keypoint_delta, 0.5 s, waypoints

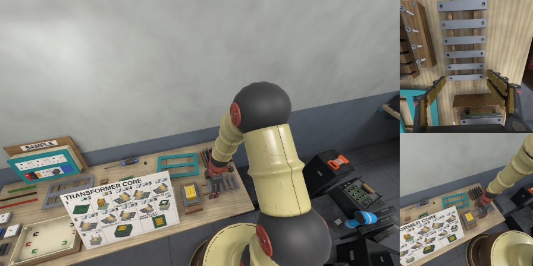R 58 883 380, -10 99 -3, 24 0 -97, 106. Base. Camera 1671, 0 75 66, 100 0 0

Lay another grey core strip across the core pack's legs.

R501505500500500500500500500 B500500500
